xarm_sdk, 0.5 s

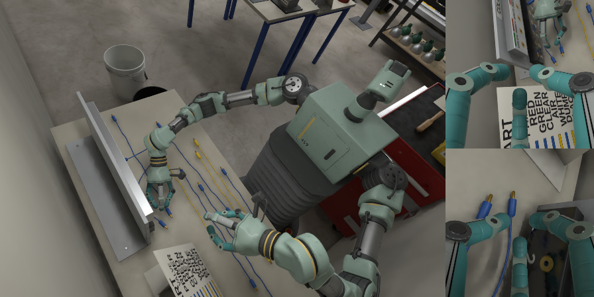R 626 -162 69, 30 71 -63, 92 -5 38, 26, tips 0 -21 147, 18 10 147, -18 10 147. L 587 37 376, 30 -75 -59, -95 -21 -21, 25, tips 0 21 146, 18 -10 147, -18 -10 146. Base. Camera 788 140 1018, -44 -35 -83, -81 56 20
right.set_servo_cartesian([626.1, -162.5, 69.5, 148.7, -42.4, 109.0])
right.set_gripper_position(153)
right.move_thumb(0.0, -20.7, 146.6)
right.move_index(18.2, 10.5, 146.7)
right.move_middle(-17.9, 10.4, 146.7)
left.set_servo_cartesian([587.4, 36.8, 376.5, -160.1, -50.9, -93.1])
left.set_gripper_position(152)
left.move_thumb(0.0, 20.8, 146.3)
left.move_index(18.1, -10.3, 146.6)
left.move_middle(-17.8, -10.2, 146.2)
base.move(0.0, 0.0, 0.0)

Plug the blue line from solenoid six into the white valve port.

right.set_servo_cartesian([628.9, -159.4, 61.7, 148.7, -42.3, 109.0])
right.set_gripper_position(160)
right.move_thumb(0.0, -22.7, 146.7)
right.move_index(19.8, 11.6, 146.8)
right.move_middle(-19.5, 11.5, 146.7)
left.set_servo_cartesian([587.2, 36.8, 376.5, -160.1, -50.8, -93.1])
left.move_index(18.8, -10.9, 147.1)
left.move_middle(-18.3, -10.6, 146.2)
base.move(0.0, 0.1, 0.0)
